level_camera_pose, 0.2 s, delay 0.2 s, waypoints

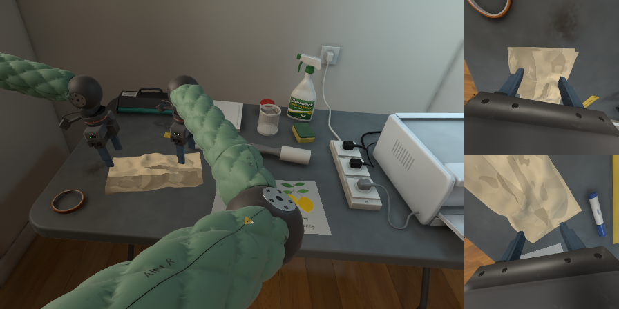R -109 597 741, 0 100 0, 28 0 96, 70. L -325 597 715, 18 98 0, 1 0 100, 70. Camera 685, 4 63 78, 100 -6 0
R473649435500600500528500596070 L419649429518598500501500600070

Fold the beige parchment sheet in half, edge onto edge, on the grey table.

R483638425 L420638434518598500501500600070
